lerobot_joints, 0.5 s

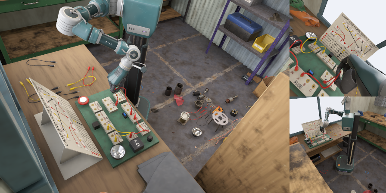R joints 98 18 -111 118 61 -96 136, 456 -1 950, -1 0 -100, 83 -55 -1, 0, tips 17 42 107, 20 51 108, 6 45 63, -10 43 56, -22 42 51. Torso joints 719. Base. Camera 1211 182 1791, -67 -3 -74, -19 97 14
{"j1.pos": 97.9, "j2.pos": 18.3, "j3.pos": -111.4, "j4.pos": 118.4, "j5.pos": 61.4, "j6.pos": -96.1, "j7.pos": 136.0, "grip.pos": 0, "thumb_x.pos": 16.7, "thumb_y.pos": 41.8, "thumb_z.pos": 107.0, "index_x.pos": 19.8, "index_y.pos": 50.7, "index_z.pos": 108.1, "middle_x.pos": 6.2, "middle_y.pos": 44.8, "middle_z.pos": 62.8, "ring_x.pos": -10.4, "ring_y.pos": 43.0, "ring_z.pos": 55.7, "little_x.pos": -21.9, "little_y.pos": 41.8, "little_z.pos": 50.6, "t1.pos": 719.4, "forward.pos": 0.0, "left.pos": 0.0, "turn_left.pos": 0.0}

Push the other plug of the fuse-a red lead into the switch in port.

{"j1.pos": 97.3, "j2.pos": 20.4, "j3.pos": -112.2, "j4.pos": 115.5, "j5.pos": 60.1, "j6.pos": -94.5, "j7.pos": 134.0, "grip.pos": 0, "thumb_x.pos": 18.9, "thumb_y.pos": 52.7, "thumb_z.pos": 100.0, "index_x.pos": 21.0, "index_y.pos": 40.0, "index_z.pos": 100.7, "middle_x.pos": 6.2, "middle_y.pos": 44.5, "middle_z.pos": 63.0, "ring_x.pos": -10.6, "ring_y.pos": 43.4, "ring_z.pos": 55.5, "little_x.pos": -21.3, "little_y.pos": 41.5, "little_z.pos": 50.9, "t1.pos": 719.4, "forward.pos": 0.0, "left.pos": 0.0, "turn_left.pos": 0.0}
